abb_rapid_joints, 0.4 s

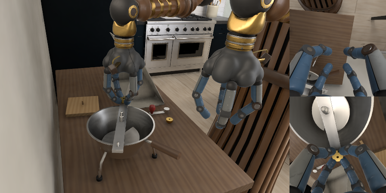R joints -23 13 5 75 -1 -88 102, 599 -56 161, 0 0 -100, 12 -99 0, 21, tips 0 -21 178, 20 -2 177, 2 20 176, -21 2 177. L joints -7 -13 3 111 1 -98 -41, 437 221 217, 0 0 -100, -71 71 0, 49, tips 0 35 179, 34 0 179, 0 -34 179, -34 0 179. Torso joints 801. Camera 841 540 508, -42 -78 -47, -89 45 6
T_ROB_R: MoveAbsJ [-23.4,12.6,4.9,75.4,-0.8,-88.0,101.5], vmax, fine, tool0;
T_ROB_R: g_MoveTo 21.5;
T_ROB_R: Set_thumb [0.0,-20.8,177.5];
T_ROB_R: Set_index [20.3,-1.9,176.6];
T_ROB_R: Set_middle [1.6,20.2,176.4];
T_ROB_R: Set_ring [-20.6,1.5,177.2];
T_ROB_L: MoveAbsJ [-7.2,-12.9,3.3,111.0,0.8,-98.2,-40.8], vmax, fine, tool0;
T_ROB_L: g_MoveTo 49.4;
T_ROB_L: Set_thumb [0.0,34.7,178.6];
T_ROB_L: Set_index [34.3,0.2,178.6];
T_ROB_L: Set_middle [0.2,-34.3,178.7];
T_ROB_L: Set_ring [-34.5,-0.1,178.6];
Set_torso [801.1];

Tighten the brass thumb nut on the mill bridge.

T_ROB_R: MoveAbsJ [-27.1,12.6,9.7,75.4,-1.7,-87.8,143.4], vmax, fine, tool0;
T_ROB_R: g_MoveTo 6.7;
T_ROB_R: Set_thumb [0.0,-11.2,172.4];
T_ROB_R: Set_index [8.4,2.8,170.7];
T_ROB_R: Set_middle [-3.4,8.2,170.4];
T_ROB_R: Set_ring [-7.6,-3.5,170.2];
T_ROB_L: Set_thumb [0.0,34.8,178.6];
T_ROB_L: Set_index [34.3,0.2,178.7];
T_ROB_L: Set_middle [0.2,-34.4,178.7];
T_ROB_L: Set_ring [-34.6,-0.1,178.6];
